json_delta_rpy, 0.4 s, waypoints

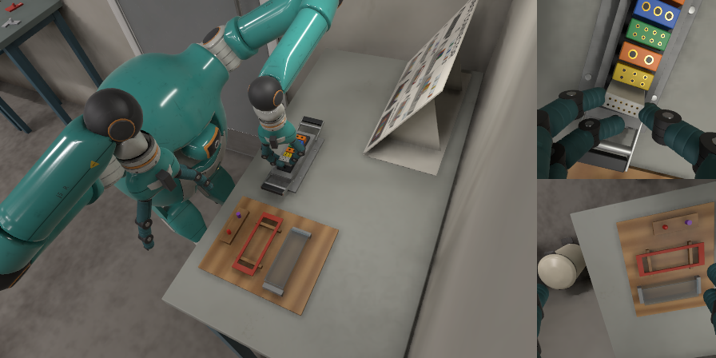R 372 -233 260, 0 0 -100, 0 100 0, 126, tips 0 -75 146, 12 74 147, -12 74 147. L 369 81 68, 1 8 -100, 91 42 5, 17, tips 0 18 144, 12 -24 147, -12 -9 142. Base. Camera 785 -373 793, -45 42 -79, 80 58 -15

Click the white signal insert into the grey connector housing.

{"right": {"position": {"x": 0.3, "y": 0.1, "z": -0.1}}, "left": {"position": {"x": 2.4, "y": 6.2, "z": -10.5}, "rotation": {"roll": -9.5, "pitch": 2.5, "yaw": 0.1}, "grip": 0.02, "thumb": {"thumb_x": 0.0, "thumb_y": -12.2, "thumb_z": -4.8}, "index": {"index_x": 0.0, "index_y": 20.7, "index_z": -7.5}, "middle": {"middle_x": 0.0, "middle_y": 0.9, "middle_z": 0.2}}}
